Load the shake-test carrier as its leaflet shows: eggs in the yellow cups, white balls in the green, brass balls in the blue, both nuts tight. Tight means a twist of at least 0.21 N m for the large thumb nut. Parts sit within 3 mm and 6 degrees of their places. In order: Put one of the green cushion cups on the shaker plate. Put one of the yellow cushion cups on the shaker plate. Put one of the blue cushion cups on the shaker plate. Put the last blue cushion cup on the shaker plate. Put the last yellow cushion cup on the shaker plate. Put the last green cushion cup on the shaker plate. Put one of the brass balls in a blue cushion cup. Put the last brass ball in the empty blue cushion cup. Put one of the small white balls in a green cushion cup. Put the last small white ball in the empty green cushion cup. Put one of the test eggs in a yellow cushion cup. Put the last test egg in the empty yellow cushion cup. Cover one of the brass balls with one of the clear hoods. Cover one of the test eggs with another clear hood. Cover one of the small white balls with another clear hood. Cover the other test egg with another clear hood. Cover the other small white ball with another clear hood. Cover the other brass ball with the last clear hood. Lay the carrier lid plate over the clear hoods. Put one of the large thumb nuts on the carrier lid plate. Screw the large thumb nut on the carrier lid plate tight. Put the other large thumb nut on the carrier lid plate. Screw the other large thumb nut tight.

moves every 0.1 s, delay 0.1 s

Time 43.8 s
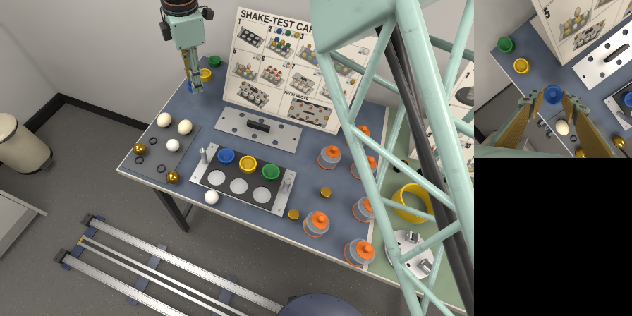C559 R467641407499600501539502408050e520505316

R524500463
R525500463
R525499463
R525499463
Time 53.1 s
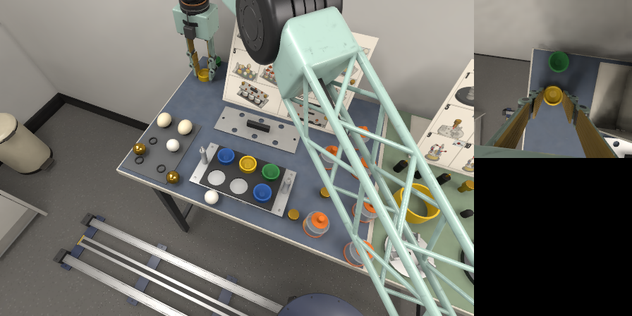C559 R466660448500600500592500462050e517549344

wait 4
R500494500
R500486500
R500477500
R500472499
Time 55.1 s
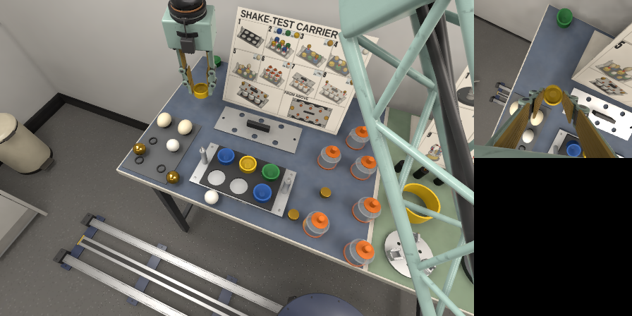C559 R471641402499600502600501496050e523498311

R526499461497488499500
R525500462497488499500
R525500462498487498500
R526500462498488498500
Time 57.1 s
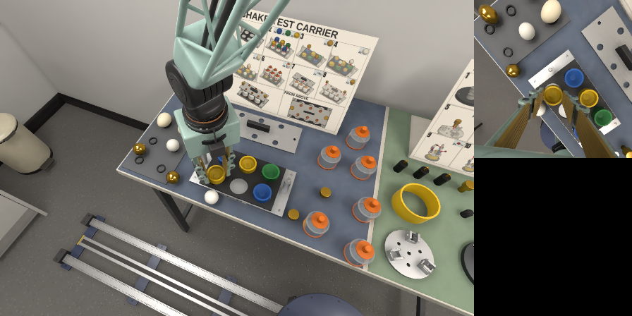C559 R484655335501600500592499539050e526474280

hold
hold
hold
R500501500
R499502500
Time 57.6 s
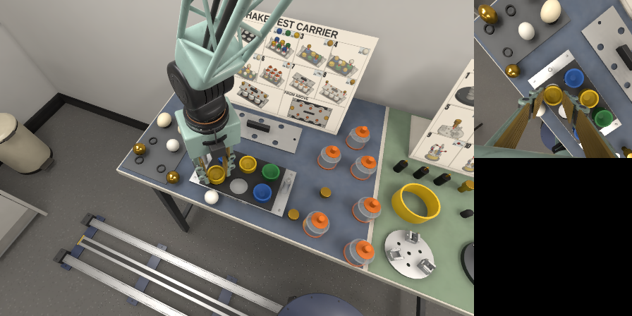C559 R484655335500600500592500538050e526474280

R499503500
R500503500
R500503500
R500503500
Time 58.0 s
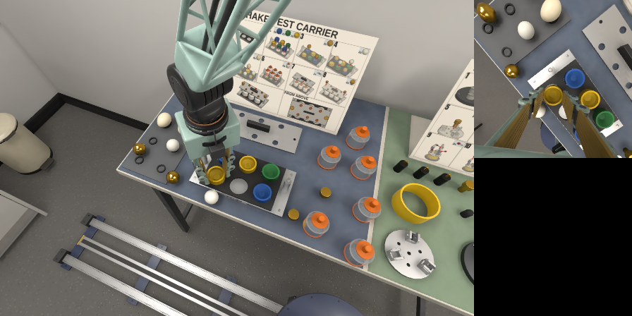C559 R484656335501600500592500538050e526475281

R500503500
R500503500
R500502500
hold
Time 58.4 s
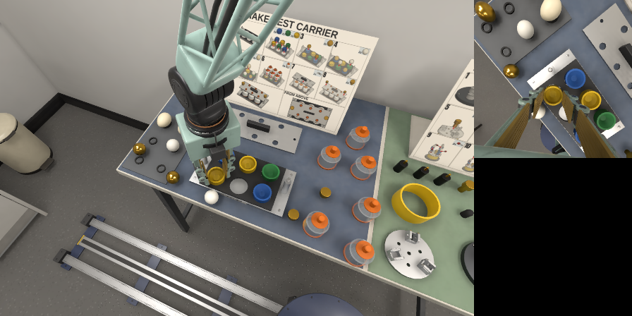C559 R484657335500600500592500538050e525476282

hold
hold
R500500500500500500515
R500500500500500500508
hold
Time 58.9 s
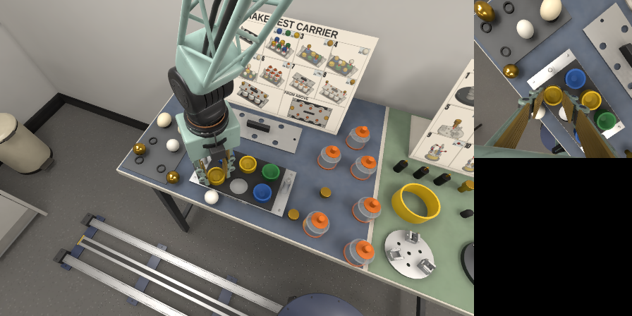C559 R484657335500600500592499538060e525476282

hold
hold
hold
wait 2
R500495500
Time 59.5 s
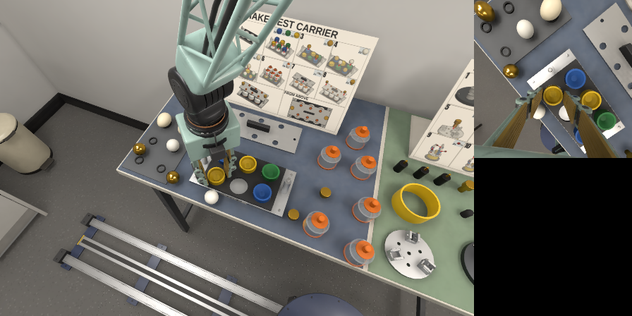C559 R484657335500600500592500538059e525476282

R500489500
R500482501
R501478503
R504476510
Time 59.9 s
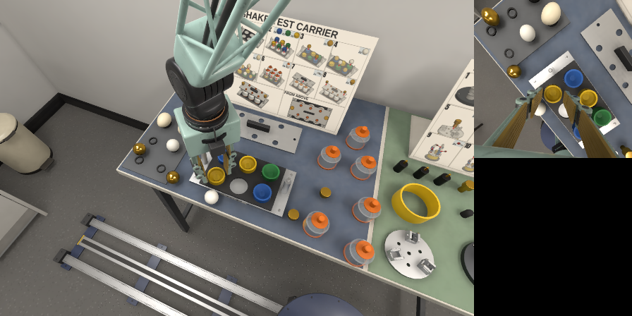C559 R484649336500600500592500538059e528472278

R507477520
R511484534500502500500
R514493543501504500512
R513498548502507500500
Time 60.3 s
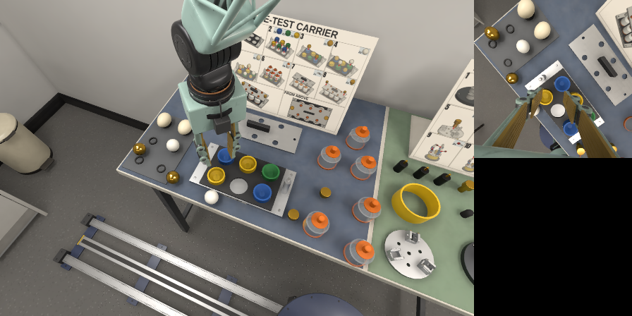C559 R489643351500600501594500535061e533472281

R509499549504508500500
R499499548505509499500
R489501547506510499500
R480501545506511499500
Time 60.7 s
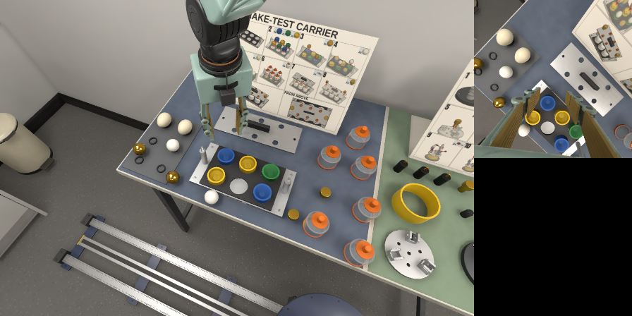C559 R488642368500600505597499523071e533478290

R476501544507512500500
R473501544507513500500
R474501543507513500500
R474501543508513500500
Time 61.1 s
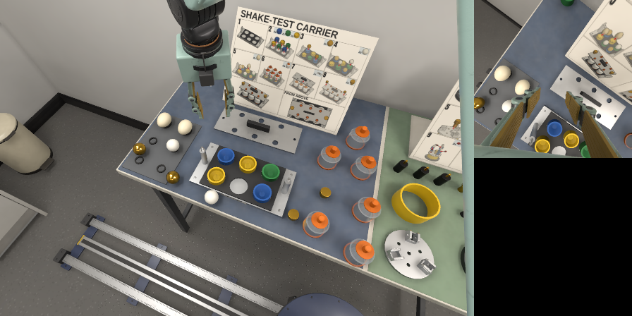C559 R478642387503599510600497505071e526486299

R474501543508513500500
R473501543508512501500
R474502543508512501500
R477502544508512501500
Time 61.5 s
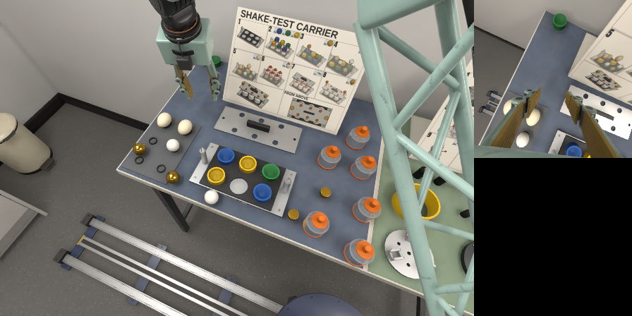C559 R468642405506598517599496485071e518497307

R482502547507511500500
R493502549507510500500
R502502550507510501500
R508501550506509501500
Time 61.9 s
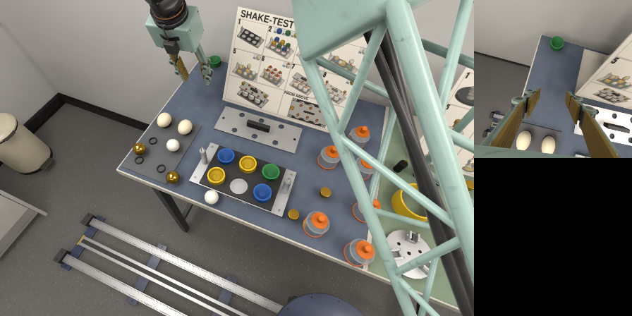C559 R464642425510597523595497469071e513509316

R511502550505507501500
R512502550505505501500
R512502549
R510503547
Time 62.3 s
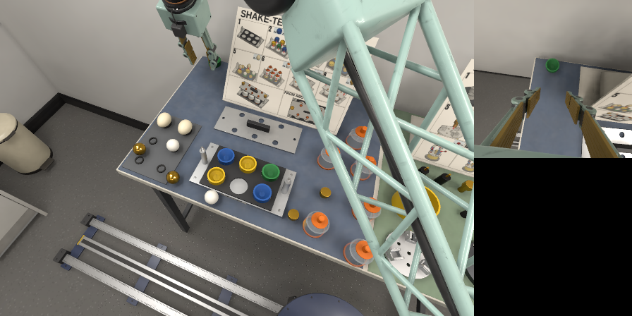C559 R469642448511596525592499462071e515522328

R510505544
R508510537
R508516530
R506520521
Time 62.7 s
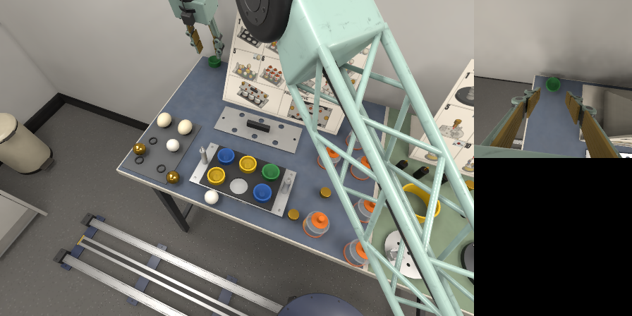C559 R473646461511596525592499462071e516537338

R504521514
R502518508
R501513505
hold
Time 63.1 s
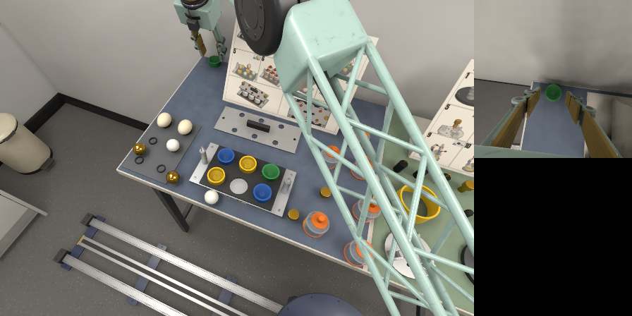C559 R474653465511596526592500462071e516543341

R500502500
hold
hold
hold
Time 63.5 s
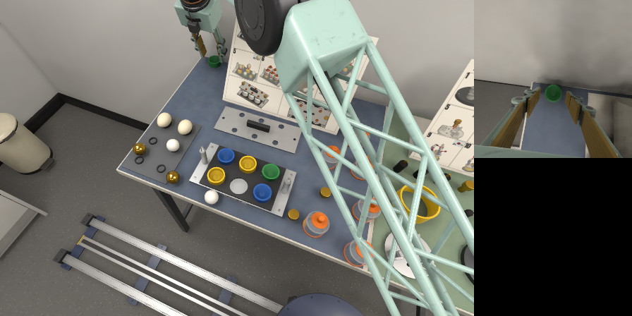C559 R474654465511596527593500462071e516542341

hold
R501504501
R501508502
R502511503
R502511503
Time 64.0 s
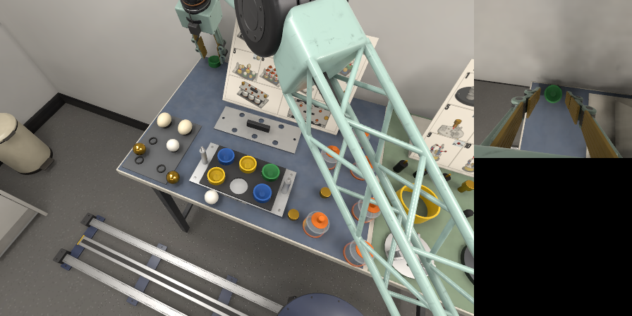C559 R475657466511596527592500462071e516544342

R502511503
R501509502
R501504501
hold
